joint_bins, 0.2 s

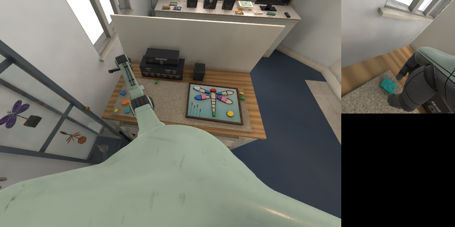R joints -32 50 50 -5 -63 8, 755 431 57, -1 0 -100, 91 42 -1, 24, tips 19 26 148, 20 86 150, 8 53 89, -13 48 80. Torso joints 566. Camera 94 7 747, 47 5 -88, 12 -99 0

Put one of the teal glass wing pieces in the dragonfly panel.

127 134 109 127 142 128 53 128 128 128 128 128 128 128 128 128 128 128 128 128
